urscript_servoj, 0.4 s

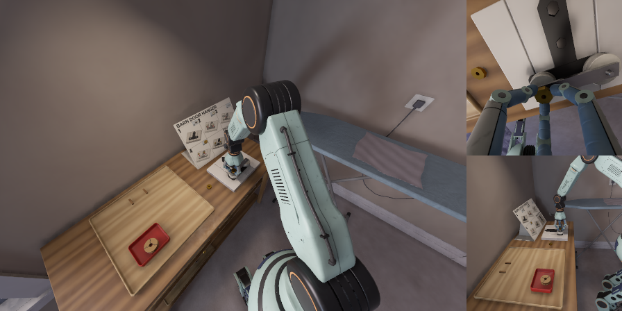R joints 4 42 97 1 33 109, 505 -40 81, 0 0 -100, -41 -91 0, 23, tips 0 -20 146, 17 9 146, -16 10 146. Torso joints 282. Base. Camera 43 177 790, 60 -27 -75, -42 -91 0
servoj([0.0730, 0.7379, 1.6984, 0.0126, 0.5749, 1.9105])
rq_move(214)
set_thumb([0.000, -0.020, 0.146])
set_index([0.017, 0.009, 0.146])
set_middle([-0.016, 0.010, 0.146])
set_torso([0.282])
set_base([0.000, 0.000, 0.0000])

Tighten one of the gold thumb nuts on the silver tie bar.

servoj([0.0735, 0.7381, 1.6985, 0.0147, 0.5754, 2.5417])
rq_move(240)
set_thumb([0.000, -0.008, 0.141])
set_index([0.002, 0.000, 0.138])
set_middle([-0.003, -0.002, 0.138])
